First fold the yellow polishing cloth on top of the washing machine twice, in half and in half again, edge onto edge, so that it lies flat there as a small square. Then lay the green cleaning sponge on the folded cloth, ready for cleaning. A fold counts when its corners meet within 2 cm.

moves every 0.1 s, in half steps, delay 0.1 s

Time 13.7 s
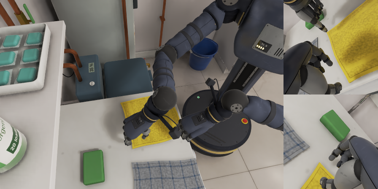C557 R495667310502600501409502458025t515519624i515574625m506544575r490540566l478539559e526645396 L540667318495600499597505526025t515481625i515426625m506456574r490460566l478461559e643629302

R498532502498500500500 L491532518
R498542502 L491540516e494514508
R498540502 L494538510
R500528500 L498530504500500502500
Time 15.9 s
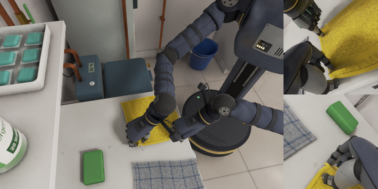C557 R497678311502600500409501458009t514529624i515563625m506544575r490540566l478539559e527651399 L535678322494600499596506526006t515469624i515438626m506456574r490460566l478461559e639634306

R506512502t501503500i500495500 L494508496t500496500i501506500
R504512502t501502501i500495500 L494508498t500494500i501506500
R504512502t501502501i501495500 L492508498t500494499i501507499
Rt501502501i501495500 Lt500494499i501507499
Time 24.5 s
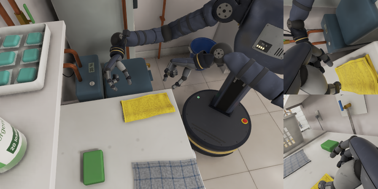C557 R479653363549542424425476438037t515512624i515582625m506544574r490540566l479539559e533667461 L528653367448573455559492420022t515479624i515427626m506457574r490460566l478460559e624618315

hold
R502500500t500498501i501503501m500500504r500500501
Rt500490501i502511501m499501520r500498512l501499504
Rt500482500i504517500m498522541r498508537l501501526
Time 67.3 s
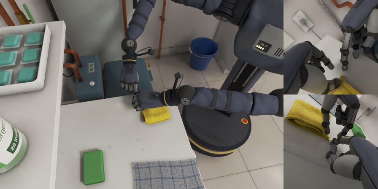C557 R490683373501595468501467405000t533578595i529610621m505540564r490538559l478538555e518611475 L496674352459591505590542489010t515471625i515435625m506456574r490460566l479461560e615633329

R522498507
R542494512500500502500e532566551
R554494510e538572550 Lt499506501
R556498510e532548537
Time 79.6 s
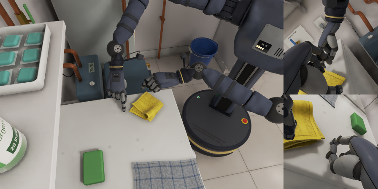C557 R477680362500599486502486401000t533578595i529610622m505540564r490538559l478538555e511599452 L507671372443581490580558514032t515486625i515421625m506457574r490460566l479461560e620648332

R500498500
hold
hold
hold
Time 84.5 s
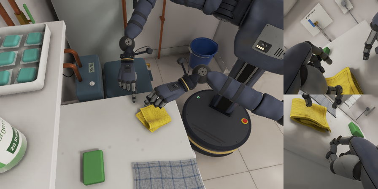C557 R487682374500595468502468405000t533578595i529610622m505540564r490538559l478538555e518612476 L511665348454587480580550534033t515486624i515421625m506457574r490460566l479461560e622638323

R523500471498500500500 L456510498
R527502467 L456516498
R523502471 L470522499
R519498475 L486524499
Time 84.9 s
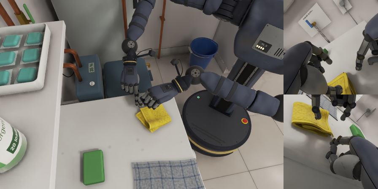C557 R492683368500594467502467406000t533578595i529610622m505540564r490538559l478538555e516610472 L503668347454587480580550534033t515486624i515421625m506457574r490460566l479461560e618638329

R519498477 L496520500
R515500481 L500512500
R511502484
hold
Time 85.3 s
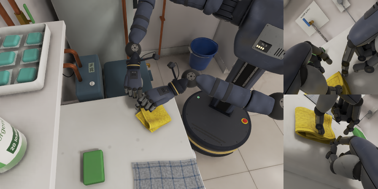C557 R495683364500594467502467406000t533578595i529610622m505540564r490538559l478538555e515608468 L502671347454587480580550534032t515486624i515421625m506457574r490460566l479461560e617640330

R502500496 Lt501500500
hold
hold
R502500496
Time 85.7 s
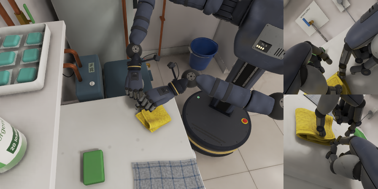C557 R495683363500594467502467406000t533578595i529610622m505540564r490538559l478538555e514608468 L502671347454587480580550534031t515485624i515421625m506457574r490460566l479461560e617640330

R502502492502500500500
R502508494
R500512500
L502500500t501501500
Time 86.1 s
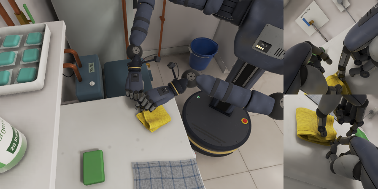C557 R496684362500595468502468405000t533578595i529611621m505540564r490538559l478538555e514608466 L502671347454587480580550534031t515485624i515421625m506457574r490460566l479461560e617640330

L504500500e502496494
R500504500i500497500 L508502502e504496492
L512502507t501503501
L514502509t500503501
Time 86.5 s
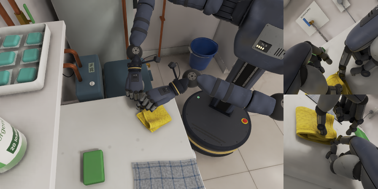C557 R496684363501594467502467406000t533578595i529611620m505540564r490538559l478538555e514608467 L504671348454586480580550534030t516484624i515421625m506457574r490460566l479461560e618640329

Ri500497501 L514500509
Ri500496501 L514500509t500504500
Ri499496502 L512502507t500505500
Ri499496502 L508502504
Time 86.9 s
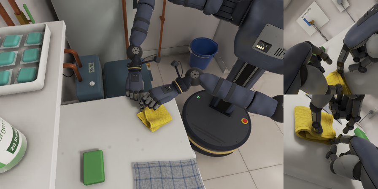C557 R496684363501594467502467406000t533578595i529611620m505540564r490538559l478538555e514608467 L507671350454586480580550534031t516484625i515421625m506457574r490460566l479461560e619641328

L502500502t499505500
hold
Ri499496502 Lt499505500
Li505506500
Li506508502
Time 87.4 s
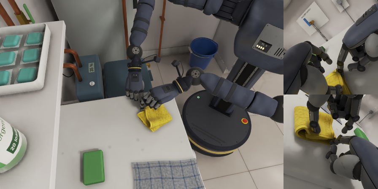C557 R496684363501594467502467406000t533578595i529611621m505540564r490538559l478538555e514608467 L507671350454586480580550534031t515485625i517422626m506457574r490460566l479461560e619641328

Li505518497
Ri499496501 Li503518496
Li500518495
Ri498495501 Li499516493
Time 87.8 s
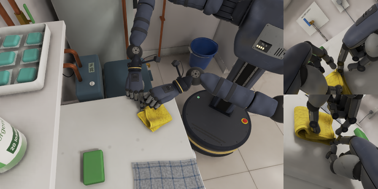C557 R496684363501594467502467406000t533578595i529610621m505540564r490538559l478538555e514608467 L507671350454586480580550534021t515486625i522443622m506457574r490460566l479461560e619641328

Li498516492
Li498515491
Ri499496502 Li499512491
Li499507493
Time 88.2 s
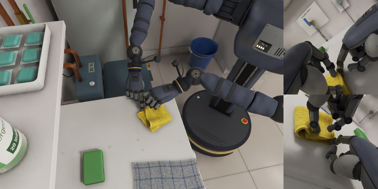C557 R496684363501594467502467406000t533578595i529610621m505540564r490538559l478538555e514608467 L507671350454586480580550534010t515486625i520464610m506457574r490460566l479461560e619641328

Li500504495
Li500503495
Li500502495
L500500500i500502495
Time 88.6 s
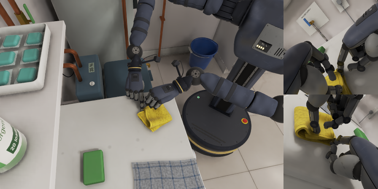C557 R496684363501594467502467406000t533578595i529610621m505540564r490538559l478538555e514608467 L507671350454586480580550534009t515486624i520468604m506457574r490460566l479461560e619641328

L500492500502500500500i499501495
L502484502i499501495
L500484510i499501495
L497490520i500501495
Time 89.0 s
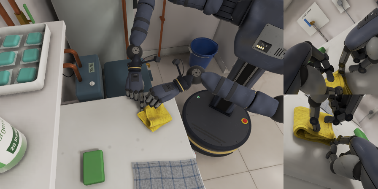C557 R496684363501594467502467406000t533578595i529609622m505540564r490538559l478538555e514608467 L507668351454587481580550534011t514489625i519469598m506457574r490460566l479461560e619640327

L495502524i500501495
L495510522i500500495
Ri499497501 L495508512i500500495
Li500500495
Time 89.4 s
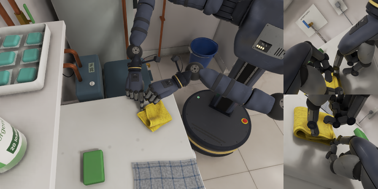C557 R496684363501594467502467406000t533578595i529610621m505540564r490538559l478538555e514608467 L506669355454587481580550534011t514490625i519470591m506457574r490460566l479461560e618641330

Li500500495
Li500499495
Ri500497501 Li500499495
Li501499495
L496504502i501499495
L492512504498500500500i501499495
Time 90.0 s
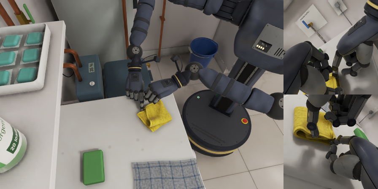C557 R496684363501594467502467406000t533578595i529610621m505540564r490538559l478538555e514608467 L506669355454587481580550534012t514490625i519468581m506457574r490460566l479461560e617641331

R500506500 L492514500i500498496
L498508492i500499497
L503502488
R500504498 L505502486e505494488
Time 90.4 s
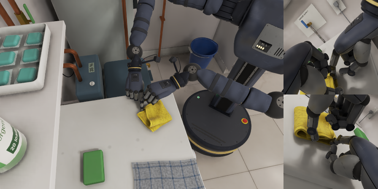C557 R496684363501594467502467406000t533578595i529610621m505540564r490538559l478538555e514608467 L505671355454586480580550534013t514490625i520467576m506457574r490460566l479461560e617641331

L504502490
L502504498
Ri499496502 L504504504
L508502506500500498500
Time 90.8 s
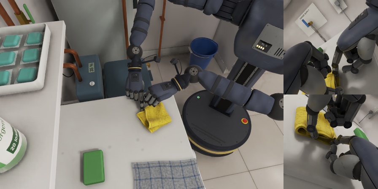C557 R496684363501594467501467406000t533578595i529610621m505540564r490538559l478538555e514608467 L506672354454586480580550534013t515489625i520467576m506457574r490460566l479461560e618641330

L512502507
L512500509
L510500506
hold
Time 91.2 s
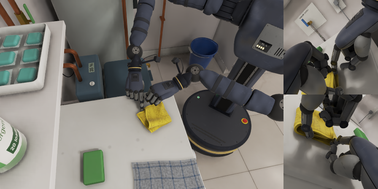C557 R496684363501594467502467406000t533578595i529610622m505540564r490538559l478538555e514608467 L508672355454587480580550534013t515489625i520467576m506457574r490460566l479461560e619642329

hold
hold
L500490502
L498478502502502502500
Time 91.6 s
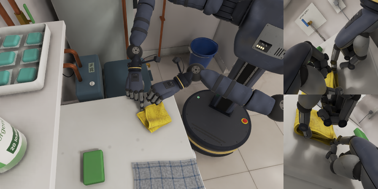C557 R496684363501594467502467406000t533578595i529610622m505540564r490538559l478538555e514608467 L508671356454587480580550534013t515489625i520467576m506457574r490460566l479461560e619641329

L496468492508506504500
L493464476514510505500
Ri499496501 L484466455518516505500e518470459
L471474439520518505500e514454459
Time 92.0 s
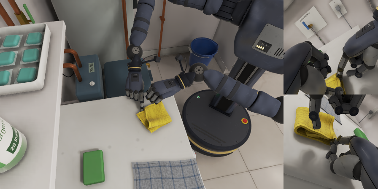C557 R496684363501594467502467406000t533578595i529610622m505540564r490538559l478538555e514608467 L507664352451586491581549532013t515489625i520467576m506457574r490460566l479461560e621638324

Ri500496501 L457488434522520505500e505458474
L448502444524520505500
L448516458522518505500
L451526474518516505500
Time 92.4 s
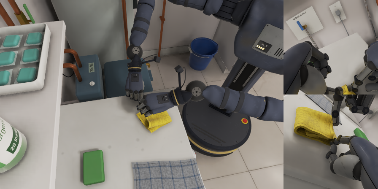C557 R496684363500594467501467406000t533578595i529610621m505540564r490538559l478538555e514608467 L496664340448585513584547528013t515489625i520467576m506457574r490460566l479461560e620631322

L462530488512510505500
L476528497504502502500
L490520502
hold
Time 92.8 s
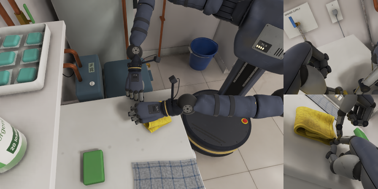C557 R496684363501594467501467406000t533578595i529610621m505540564r490538559l478538555e514608467 L491669339447583519584547527013t515489625i520467576m506457574r490460566l479461560e616630328

hold
hold
L498508500
L496516500
L496518500
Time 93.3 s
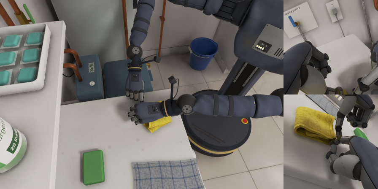C557 R496684363500594467501467406000t533578595i529610621m505540564r490538559l478538555e514608467 L491670339447583519584547527013t515489625i520467576m506457574r490460566l479461560e615631329

Ri499496502 L498516500
L500512502
hold
L502506502
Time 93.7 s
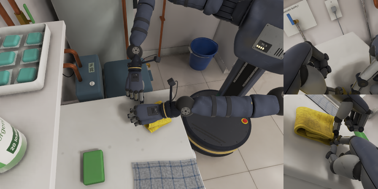C557 R496684363500594467502467406000t533578595i529610622m505540564r490538559l478538555e514608467 L490673339447583519584547527011t515488625i520467576m506457574r490460566l479461560e615632330

L502504502
L502504504
L504502506
Ri499496501 L504502506
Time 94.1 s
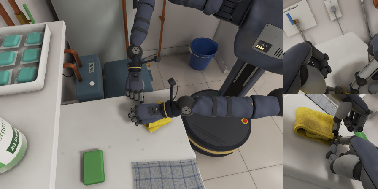C557 R496684363501594467502467406000t533578595i529610622m505540564r490538559l478538555e514608467 L491673340447583519584547527010t514487625i520467576m506457574r490460566l479461560e616633329

L504502504
hold
hold
Ri500496501
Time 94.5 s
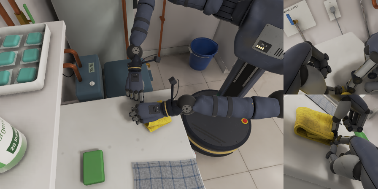C557 R496684363501594467502467406000t533578595i529610621m505540564r490538559l478538555e514608467 L492673341447583519584547527009t514486625i520467576m506457574r490460566l479461560e616634329

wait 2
L504502500
L506500500502502498500
L506500500
L506500500500500500500
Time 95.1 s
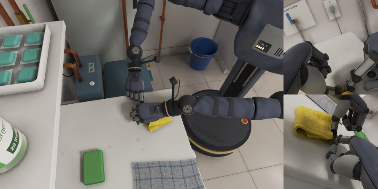C557 R496684363501594467502467406000t533578595i529610621m505540564r490538559l478538555e514608467 L493673341448583520584546527009t514486625i520467576m506457574r490460566l479461560e617634327

R498496502
R498486504
R498480508502500500500i498496502
R499476512i499500500
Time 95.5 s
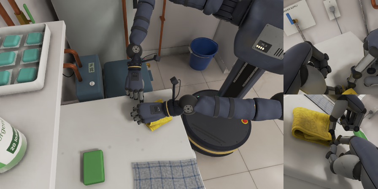C557 R496682364501595468502468405000t533578595i528606622m505540564r490538559l478538555e515607468 L493673341448583520584546527009t515486625i520467576m506457574r490460566l479461560e618634327

R505472514i500503499
R513470513i501504499e515502531
R522478507
R526490499
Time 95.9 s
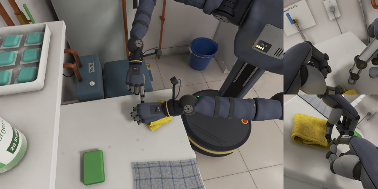C557 R498676366500595468502468405000t533578595i529610622m505540564r490538559l478538555e517607474 L493673341448583519584546527010t515487625i520467576m506457574r490460566l479461560e618634327

R520504493
R514514491
R508520492
R502518496
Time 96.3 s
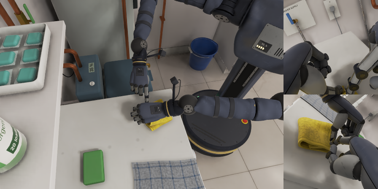C557 R502679365501595468502468405000t533578595i529610622m505540564r490538559l478538555e516606472 L493673341448583519584546527010t515487625i520467576m506457574r490460566l479461560e618634327

R500516500
R500512500
hold
hold
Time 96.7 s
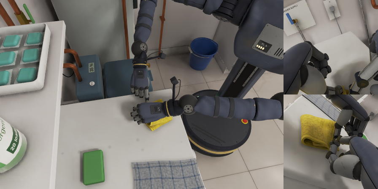C557 R502681365501595468502468405000t533578595i529610621m505540564r490538559l478538555e516607471 L493673341448583519584546527010t515487625i520467576m506457574r490460566l479461560e618634327

hold
R500494498
R500490498
R498490500
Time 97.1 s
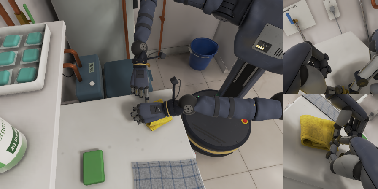C557 R501679365501595468502468405000t533578595i529610622m505540564r490538559l478538555e516607471 L493673341448583519584546527010t515487625i520467576m506457574r490460566l479461560e618634327

R496494500
R494502498
R494508498
R494510498 L500502498
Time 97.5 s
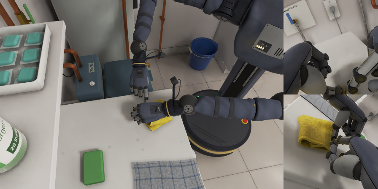C557 R500680364501595468502468405000t533578595i529610622m505540564r490538559l478538555e516607471 L493673341448583519584546527010t515487625i520467576m506457574r490460566l479461560e618634327

R498510500 L500500498
R500508500 L500494498
L500484498
L502474498
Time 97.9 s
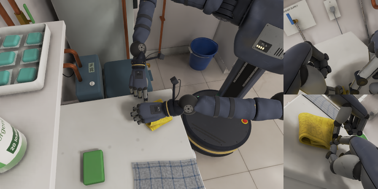C557 R500681364501595468502468405000t533578595i529610621m505540564r490538559l478538555e516608470 L493671341448583519584546527011t515488625i520467576m506457574r490460566l479461560e618634326

L508466498
Ri499499500 L522466503
L536472510
L541486522
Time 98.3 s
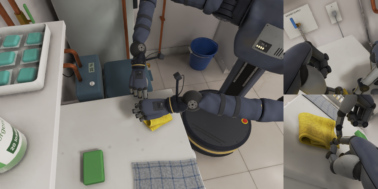C557 R500681364501595468502468405000t533578595i529610621m505540564r490538559l478538555e516608470 L498665342448583519584547527012t515489625i520467576m506457574r490460566l479461560e622633321

L537498532
Ri500499500 L525510529
L515516521498500500500
L507512512
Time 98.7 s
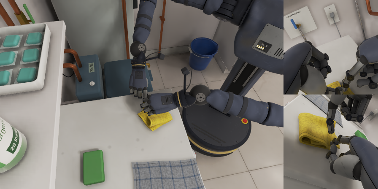C557 R500681364501595468502468405000t533578595i529610621m505540564r490538559l478538555e516608470 L503666347448583519584547527013t515489625i520467576m506457574r490460566l479461560e626638319

L502504504500500500500
Ri500498501
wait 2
R500502500 L496506504
R502502500 L492514508
